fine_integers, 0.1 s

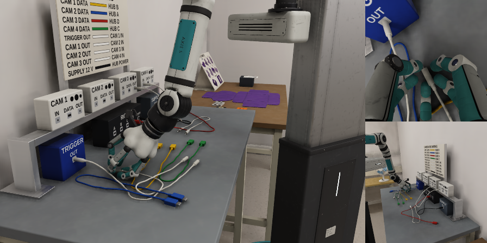R 80 630 23, 41 50 -76, -48 -59 -65, 27, tips 0 -23 146, 23 -7 146, 12 17 145, -13 17 145, -21 -6 146. Base. Camera -721 848 401, 85 -45 -29, -47 -88 0
7953,62992,2324,-23144,8226,-3082,2734,0,-2267,14563,2281,-698,14550,1249,1681,14539,-1313,1689,14532,-2116,-638,14554,0,0,0

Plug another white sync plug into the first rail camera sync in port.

7928,62938,2295,-23139,8221,-3099,2684,0,-2119,14511,2087,-647,14499,1140,1553,14495,-1215,1656,14520,-1921,-593,14503,6,5,-1
